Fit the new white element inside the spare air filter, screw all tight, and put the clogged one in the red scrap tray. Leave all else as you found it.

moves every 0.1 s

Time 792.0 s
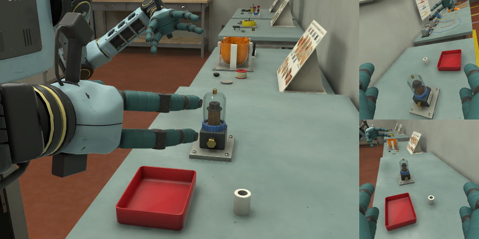C521 R487531353546524585588501452112t519434631i519566631m481566631r481434631e397535343 L496530500527521406409536482112t519566631i519434631m481434631r481566631e418561547

R499499500 L499500500
R499499500 B496497504
B485490514
B471481526
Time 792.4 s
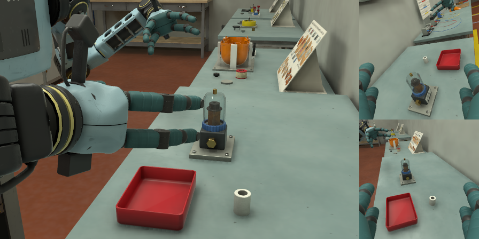C521 R488531354545524586589501454112t519434631i519566631m481566631r481434631e396535343 L494531502528521406409535480112t519566631i519434631m481434631r481566631e413561547

B462475534
L491496500 B461474535
B467478529
B479486519
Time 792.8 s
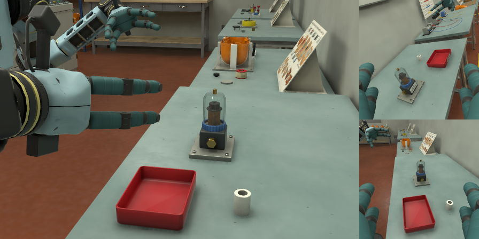C521 R475530363536524590593500463112t519434631i519566631m481566631r481434631e389535344 L466530511538521410412537471112t519566631i519434631m481434631r481566631e387561548

hold
hold
hold
hold
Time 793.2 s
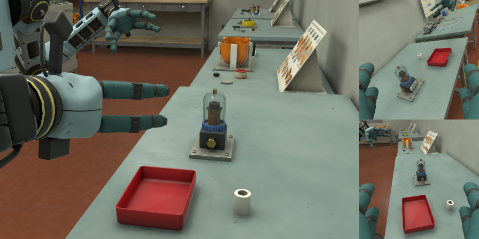C521 R478531364535524590593501463112t519434631i519566631m481566631r481434631e388535344 L469531511538521410411536470112t519566631i519434631m481434631r481566631e384561548

L495498501
R495498500
hold
hold
